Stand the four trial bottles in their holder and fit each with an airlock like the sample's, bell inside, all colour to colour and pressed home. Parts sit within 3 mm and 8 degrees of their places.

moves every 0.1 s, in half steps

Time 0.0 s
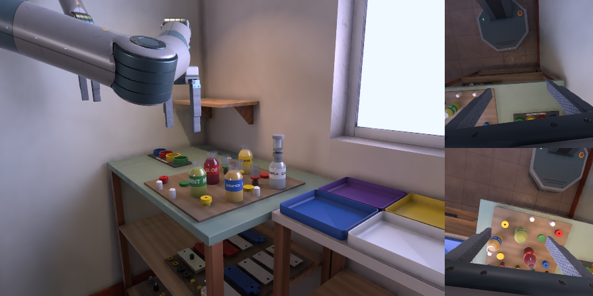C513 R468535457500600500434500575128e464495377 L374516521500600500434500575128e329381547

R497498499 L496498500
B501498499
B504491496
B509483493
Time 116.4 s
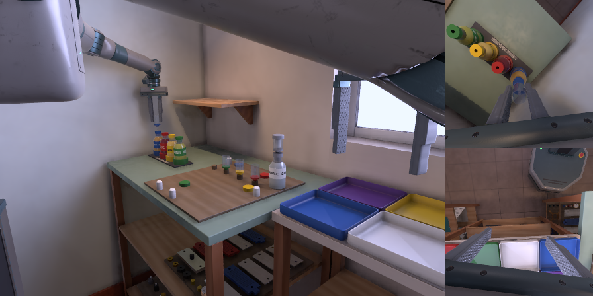C513 R559535361500600500457500590128e533495285 L412549612500600500400500507032e368459543

L503504494
L502506495
L501506497
L501504497
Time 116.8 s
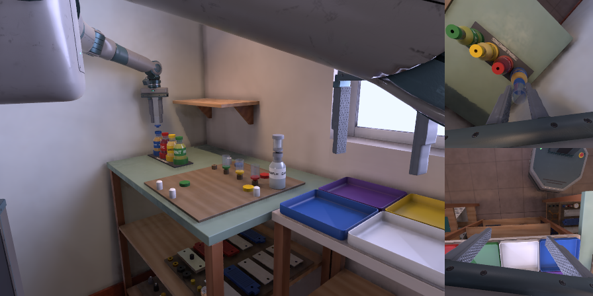C513 R559535361500600500457500590128e533495285 L413551612500600500400500507032e368459543

hold
hold
hold
L498502496
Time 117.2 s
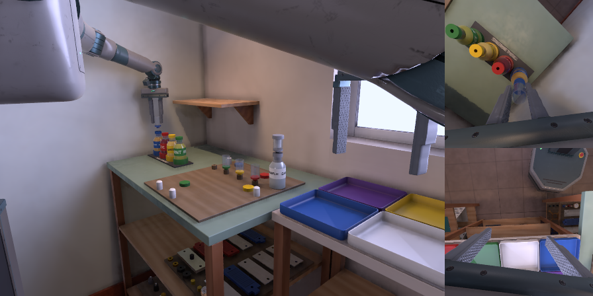C513 R559535361500600500457500590128e533495285 L413551612500600500400500507032e369459543

L497508495e509498504
L498514496e514498504
L500516496
L501516497
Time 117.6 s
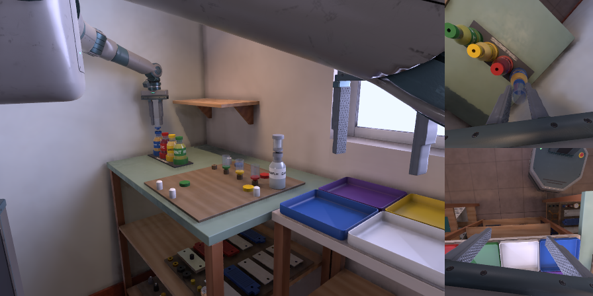C513 R559535361500600500457500590128e533495285 L413554612500600500400500507032e369459543

L501514497
L501510497
hold
L498498496
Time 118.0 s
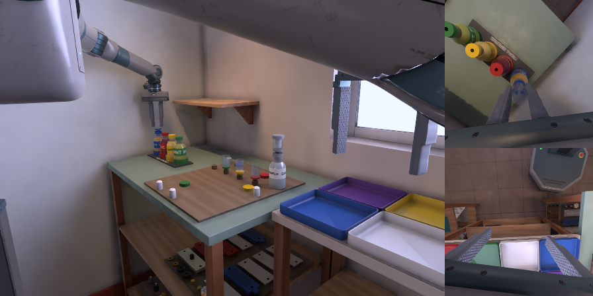C513 R559535361500600500457500590128e533495285 L413555612500600500400500507032e371459543

L499494498
L501490497
L501486497
L500486496
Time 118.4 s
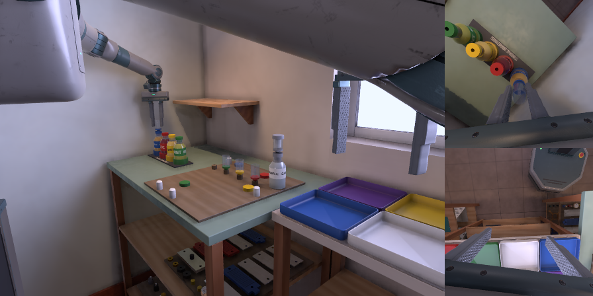C513 R559535361500600500457500590128e533495285 L413555612500600500400500507032e370459543

hold
hold
hold
hold
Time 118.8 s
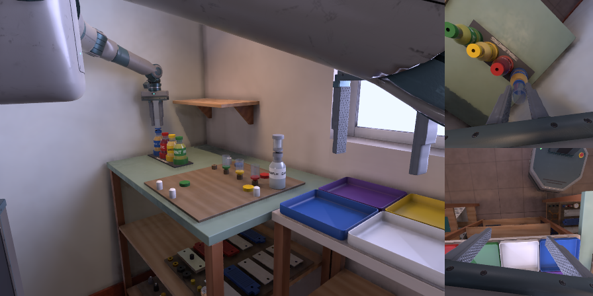C513 R559535361500600500457500590128e533495285 L413554612500600500400500507032e370459543

L500496496
L500498496
hold
L498496496500500500517
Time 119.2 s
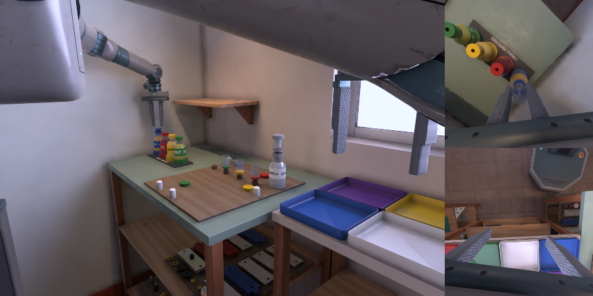C513 R559535361500600500457500590128e533495285 L413555612500600500400500507032e370459543

hold
hold
hold
hold
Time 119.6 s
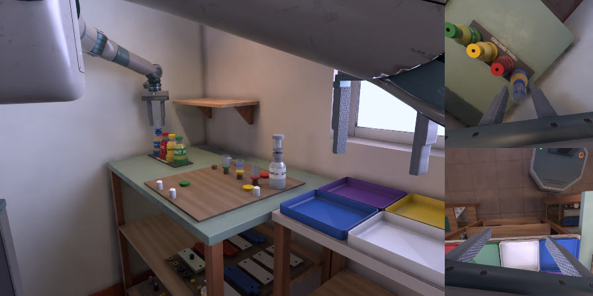C513 R559535361500600500457500590128e533495285 L413554612500600500400500507049e370459543

hold
hold
hold
hold
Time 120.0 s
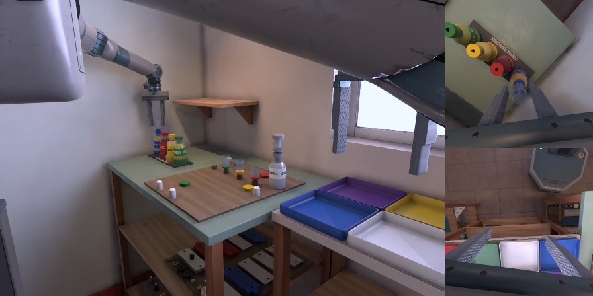C513 R559535361500600500457500590128e533495285 L413555612500600500400500507049e370459543

L500466496
L502436495
L509406488
L518392479
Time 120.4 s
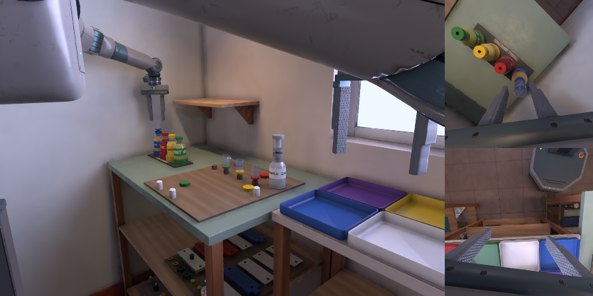C513 R559535361500600500457500590128e533495285 L414545611500600500400500507049e367457543

L530396463500498500500
L543410445500496500500
L562444425500490500500
L575478409500484500500
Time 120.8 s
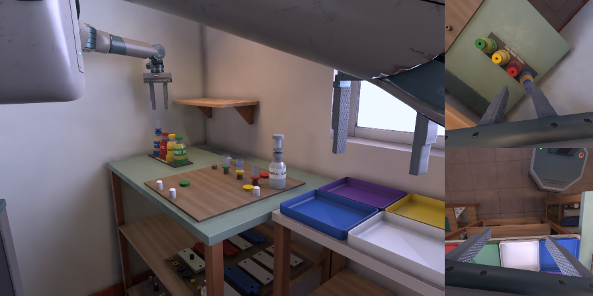C513 R559535361500600500457500590128e533495285 L421532602500600501400500503049e362455541

L589508396500482500500
L594524392500484500500e523496505
L599530389499484498500e536494508
L600532391497486499500e547490511
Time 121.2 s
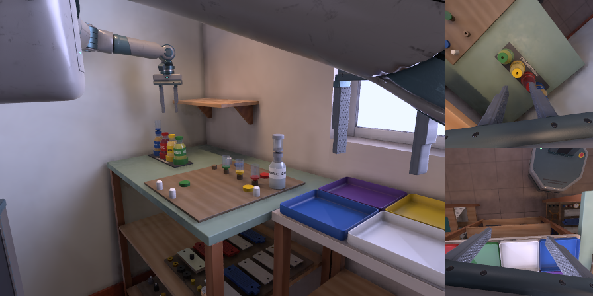C513 R559535361500600500457500590128e533495285 L435535588499600501400499495049e364455542

L599530393497486499500e554488511
L597528394499486498505
L596530393499484498500
L593534390499484498497
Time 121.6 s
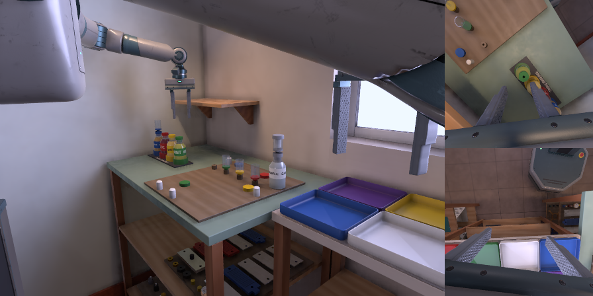C513 R559535361500600500457500590128e533495285 L453541569499600501401500485054e372454544

L591534387499486498500
L591532387499486498500
L593530390499486498500e592494506
L595528394499486498500e605496504
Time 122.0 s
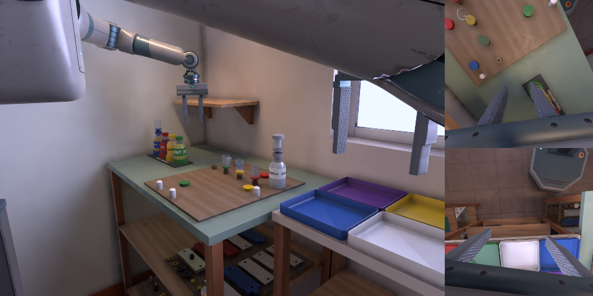C513 R559535361500600500457500590128e533495285 L468547552500600501403500477051e385454545

L595528394499486498500e614494499
L595530391499486498500
L595532391499484498500
L597532390499484498500
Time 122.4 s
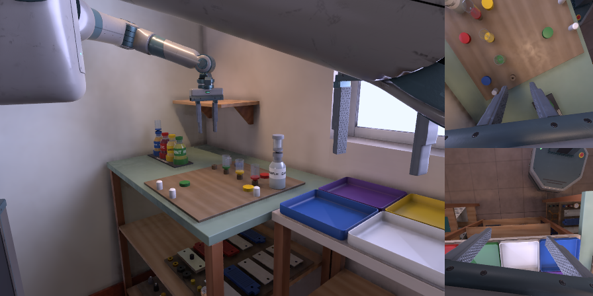C513 R559535361500600500457500590128e533495285 L484552535500600501405500469051e403453545

L596532393499486498500
L596532393499486498504e626514472
L593530395500486500500e628516467
L593526395500486500500e627514460
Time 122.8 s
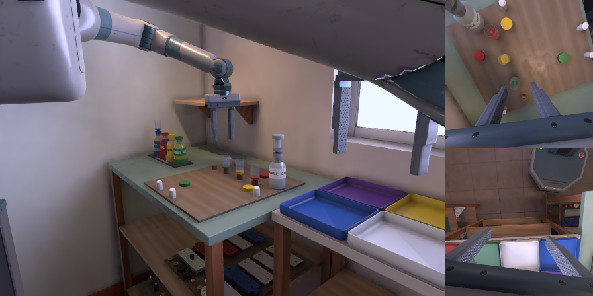C513 R559535361500600500457500590128e533495285 L499558518499600501408500461055e422455541

L591528396499486498497e623518453
L590530394499484498500
L588534395499482498500
L587536393499482498500
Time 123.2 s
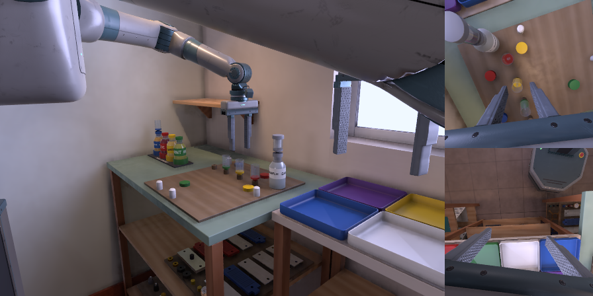C513 R559535361500600500457500590128e533495285 L514563501499600500412499453052e442458533

L578534405499486498500
L564530422e583528443
L541520450499496498504
hold
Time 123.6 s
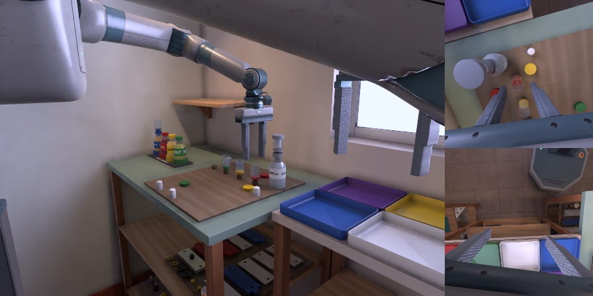C513 R559535361500600500457500590128e533495285 L524568489499600500414499449056e455463525

hold
L499500498502500499497
hold
hold
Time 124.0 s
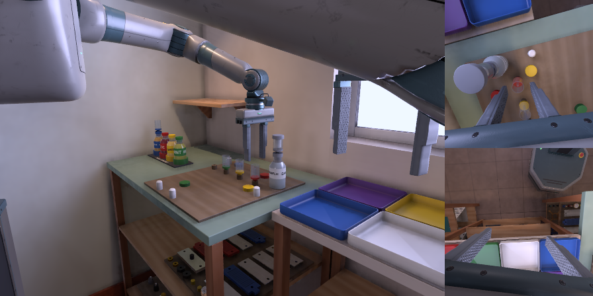C513 R559535361500600500457500590128e533495285 L525568488500600501414500449053e457463523

L498498501
hold
hold
hold
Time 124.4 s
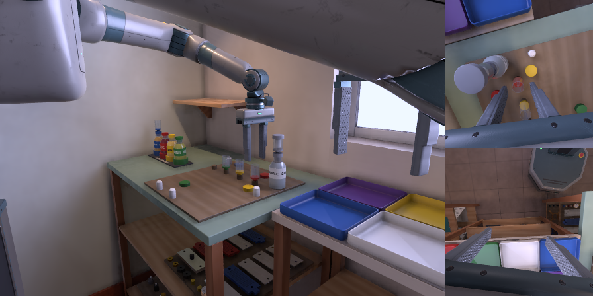C513 R559535361500600500457500590128e533495285 L525568488500600501414500449053e457463523

hold
L496498502
L495498503
hold
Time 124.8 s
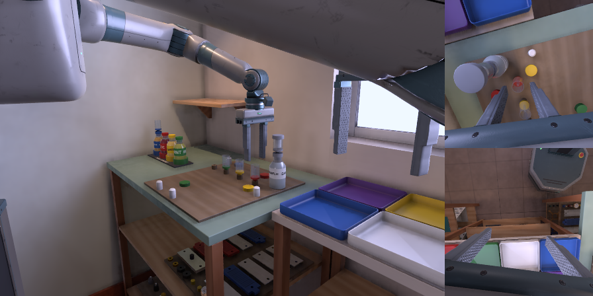C513 R559535361500600500457500590128e533495285 L525568489500600501414500449053e457463524

hold
L496500502
hold
hold
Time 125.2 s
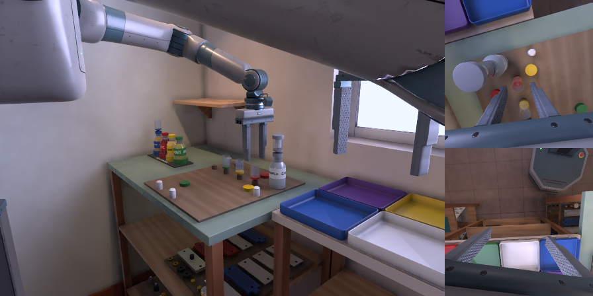C513 R559535361500600500457500590128e533495285 L524568489500600501414500449053e456463524

L499516503
L500534504
L500548504
L500554504499500498500
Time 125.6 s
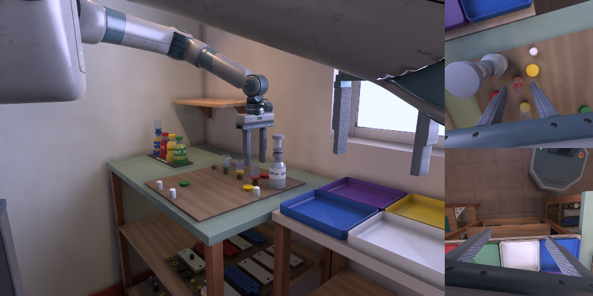C513 R559535361500600500457500590128e533495285 L525574490499600501414500449053e457466523

L499554503
L499548503
L496532502
L498516501
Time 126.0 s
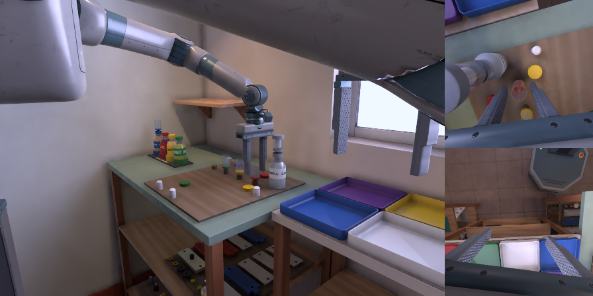C513 R559535361500600500457500590128e533495285 L525581490500600500414500449053e457472522

hold
hold
hold
L498498501500500500474
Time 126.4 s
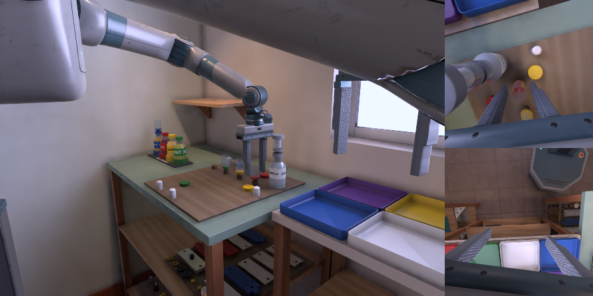C513 R559535361500600500457500590128e533495285 L525582490500600500414500449053e457472522

hold
hold
hold
hold
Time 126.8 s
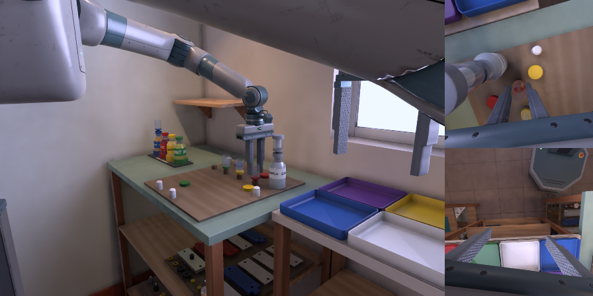C513 R559535361500600500457500590128e533495285 L525582490500600500414500449032e457472522

hold
L497466499e503480501
L496434502e498460508
L491404512e485440519
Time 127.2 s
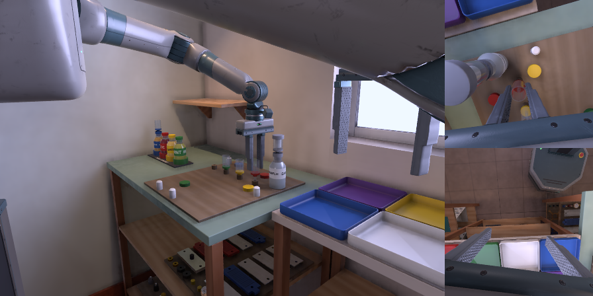C513 R559535361500600500457500590128e533495285 L525576490500600500414500449032e457469523

L481396524e470440528
L465400540e457442537
L453410551498502501500e445444541
L443430558498506501500e436460542
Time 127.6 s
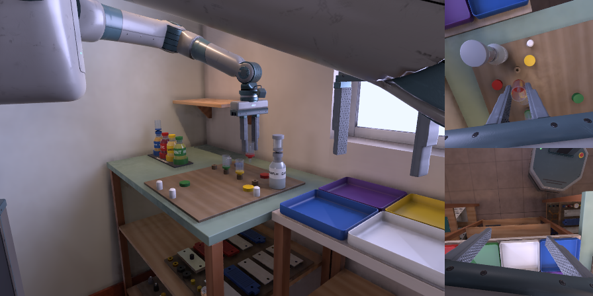C513 R559535361500600500457500590128e533495285 L520560497501600500414501449032e450459528

L441442559499514503500e434470538
L440458560501526502500e437480535
Re501496502 L440468560501538502500e436482533
L433472569500544500500e427484533
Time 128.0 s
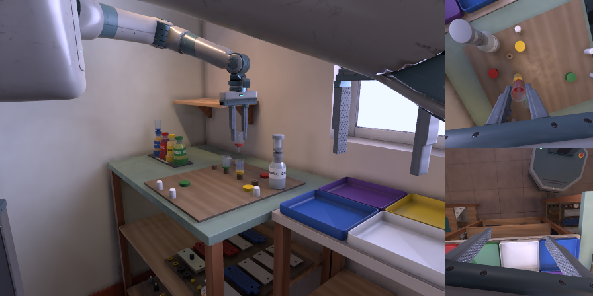C513 R559535361500600500457500590128e533494285 L512554505500600500408500460032e438454535

L424476578500548500500
L413478591500546500500
L405480602500544500500
L398484606501542502500
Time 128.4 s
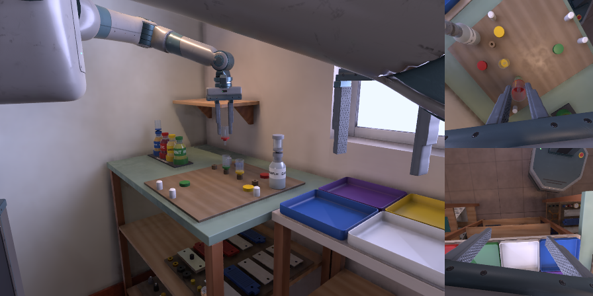C513 R559535361500600500457500590128e533495285 L497550521501600500401501488032e422453541

L396488605501540502500e390496524
L396490602501540502500
L401490602501540502500
L403488601500542500500
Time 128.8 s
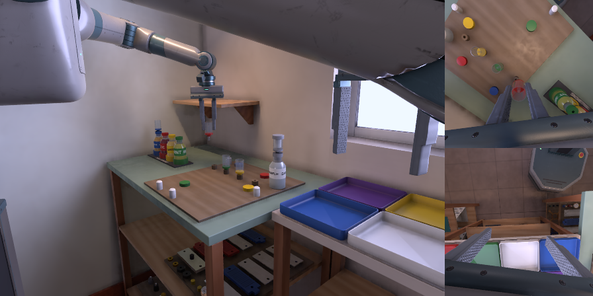C513 R559535361500600500457500590128e533495285 L481549539500600500401500510032e403452545

L402486604500542500500
L398486606500542500500e407504501
L394488606501540502500e409502497
L394488606501540502500e415504494
